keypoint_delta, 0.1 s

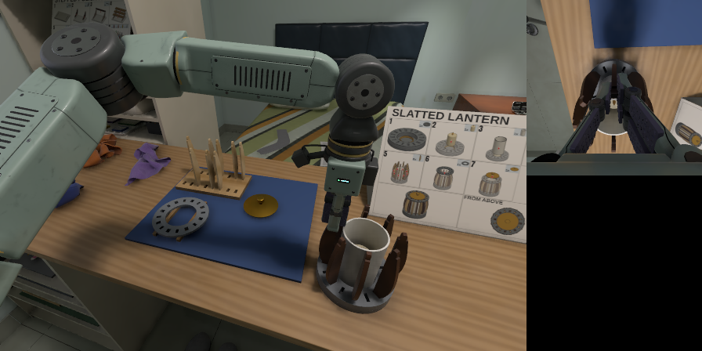R 126 330 327, 0 100 0, 31 0 95, 7. Base. Camera 1265, -1 57 82, 100 2 0

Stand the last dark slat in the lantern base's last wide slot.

R500500500495500486505500514 B500500500
